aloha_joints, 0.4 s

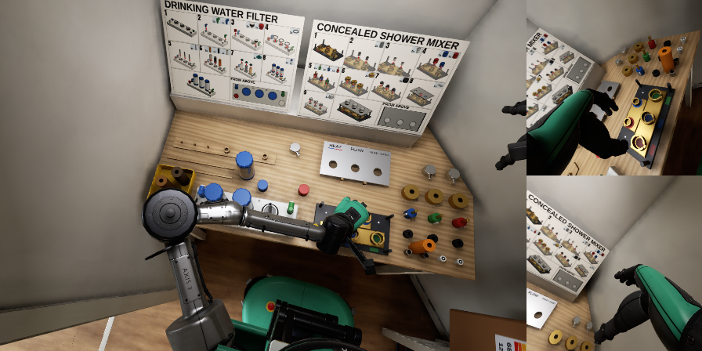R joints -30 138 49 94 94 -54 48, 585 -208 465, 21 0 -98, 98 0 21, 96, tips 15 -12 123, 21 106 124, 4 106 125, -13 107 122, -28 104 102. L joints 107 40 -113 127 55 -53 67, 397 8 182, 0 0 -100, -83 56 0, 56, tips 15 -11 124, 24 -82 126, 6 -82 126, -10 -40 66, -22 -39 60. Torso joints 325. Base. Camera 204 191 1023, 30 9 -95, 25 -97 -1
[1.865, 0.699, -1.969, 2.215, 0.962, -0.924, 1.174, 0.58, 0.015, -0.011, 0.124, 0.024, -0.082, 0.126, 0.006, -0.082, 0.126, -0.010, -0.040, 0.066, -0.022, -0.039, 0.060, -0.527, 2.405, 0.847, 1.642, 1.646, -0.941, 0.840, 1.00, 0.015, -0.012, 0.123, 0.021, 0.106, 0.124, 0.004, 0.106, 0.125, -0.013, 0.107, 0.122, -0.028, 0.104, 0.102, 0.325, 0.000, 0.000, 0.000]

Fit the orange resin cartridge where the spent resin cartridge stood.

[1.782, 0.365, -1.908, 1.951, 1.006, -0.881, 1.130, 0.58, 0.015, -0.011, 0.124, 0.024, -0.082, 0.126, 0.006, -0.082, 0.126, -0.010, -0.040, 0.066, -0.021, -0.039, 0.059, -0.538, 2.402, 0.838, 1.654, 1.631, -0.926, 0.855, 1.00, 0.015, -0.012, 0.123, 0.021, 0.106, 0.124, 0.004, 0.106, 0.125, -0.013, 0.107, 0.122, -0.028, 0.104, 0.102, 0.333, 0.000, 0.000, 0.000]
